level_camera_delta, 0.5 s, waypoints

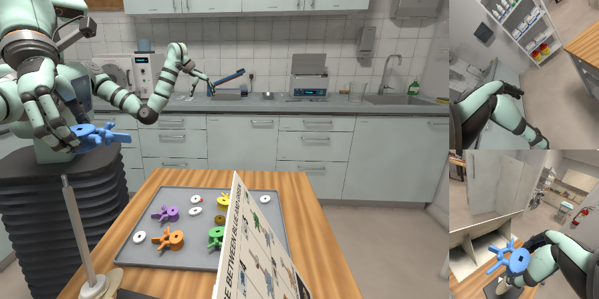R -201 110 333, 39 92 7, 13 2 -99, 45, tips 13 8 105, 18 65 105, 4 65 105. L -102 196 1156, 0 100 0, -98 0 -19, 81, tips 13 10 103, 18 -89 104, 3 -90 105. Base. Camera 1305, 0 37 93, 100 1 0

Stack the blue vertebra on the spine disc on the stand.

R505487451500539497485t501515499i499490499m500495499 L500500500 B500500500
